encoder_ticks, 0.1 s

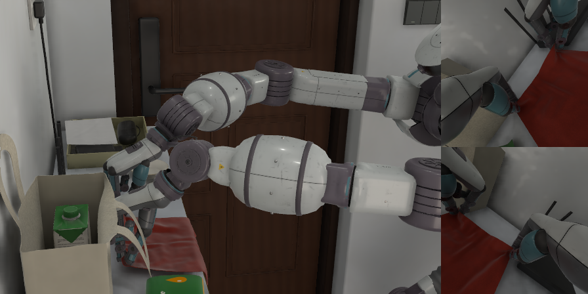R joints 132 13 -94 63 64 -54 50, 1022 95 1004, 19 9 -98, 96 19 20, 0, tips 21 50 154, 25 66 156, 9 56 78. L joints 136 40 -99 68 79 -51 11, 1021 297 1001, 17 17 -97, -93 35 -11, 0, tips 22 -49 154, 26 -68 156, 9 -56 78. Torso joints 313. Camera 1044 1404 1679, -18 -91 -37, -98 19 1
3551,2195,983,2766,2781,1438,2622,0,21,50,154,25,66,156,9,56,78,3596,2506,919,2827,2950,1471,2168,0,22,-49,154,26,-68,156,9,-56,78,313

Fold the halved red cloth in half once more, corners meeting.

3538,2152,987,2673,2789,1449,2566,0,23,70,146,28,46,148,9,55,79,3575,2462,932,2747,2961,1482,2113,0,23,-71,147,28,-47,148,9,-55,79,313
